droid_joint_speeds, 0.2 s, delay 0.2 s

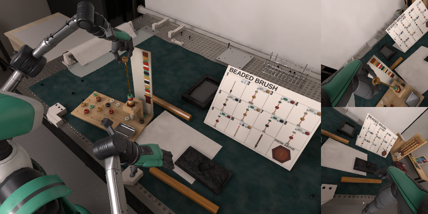R joints 96 92 -43 141 -95 102 -114, 382 -311 1033, 0 0 -100, 92 -38 0, 96, tips 15 -12 123, 21 106 124, 4 106 125, -13 107 122, -28 104 102. L joints 128 13 -66 67 72 -100 44, 588 10 1189, 0 0 -100, -99 12 0, 11, tips 15 -30 124, 16 -66 125, 6 -45 63, -10 -43 56, -22 -41 51. Torso joints 156. Base. Camera 116 -598 1706, 52 47 -72, 66 -75 -1

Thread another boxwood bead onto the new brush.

[0.00, 0.00, 0.00, 0.00, 0.00, 0.00, 0.00, 0.00, 0.000, 0.000, 0.000, 0.000, 0.000, 0.000, 0.000, 0.000, 0.000, 0.000, 0.000, 0.000, 0.000, 0.000, 0.000, -0.04, 0.03, -0.01, 0.03, -0.01, 0.02, 0.00, 1.00, 0.000, 0.000, 0.000, 0.000, 0.000, 0.000, 0.000, 0.000, 0.000, 0.000, 0.000, 0.000, 0.000, 0.000, 0.000, 0.000, 0.000, 0.000, 0.00]
